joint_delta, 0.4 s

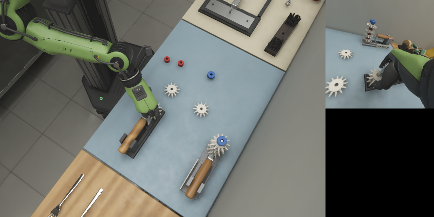R joints -22 34 104 -54 70, 366 -382 77, 11 10 -99, 69 -72 0, 31, tips 14 15 124, 15 79 125, 7 44 72, -10 40 64. Torso joints 936. Base. Camera 515 -679 916, -13 34 -93, 95 32 -1

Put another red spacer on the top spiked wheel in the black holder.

R488524555446537501t500500500i500500500m500500501r500500502 B500500500
